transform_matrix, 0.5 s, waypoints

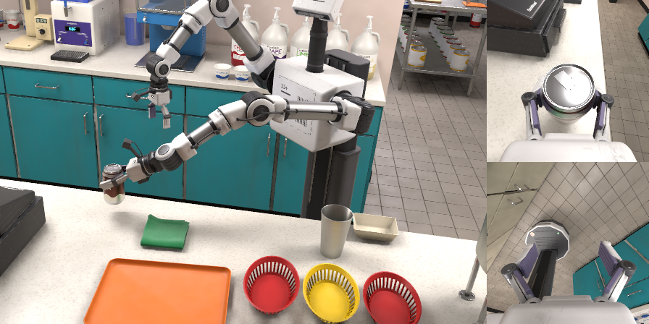R 548 -282 1050, 0 0 -100, 0 -100 0, 96. L 856 -64 1006, 71 -56 -44, -62 -79 0, 64. Camera 1460 1384 1904, -55 -69 -47, -80 60 6
right matrix: 1.000 -0.003 -0.003 0.548 -0.003 -1.000 0.002 -0.282 -0.003 -0.002 -1.000 1.050; gripper: 0.096
left matrix: 0.345 -0.617 0.707 0.856 -0.266 -0.787 -0.557 -0.064 0.900 0.004 -0.436 1.006; gripper: 0.064

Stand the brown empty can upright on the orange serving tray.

right matrix: 1.000 -0.003 -0.001 0.548 -0.003 -1.000 0.000 -0.281 -0.001 0.000 -1.000 1.050
left matrix: 0.369 -0.544 0.754 0.851 -0.236 -0.839 -0.490 0.133 0.899 0.003 -0.438 1.014; gripper: 0.063
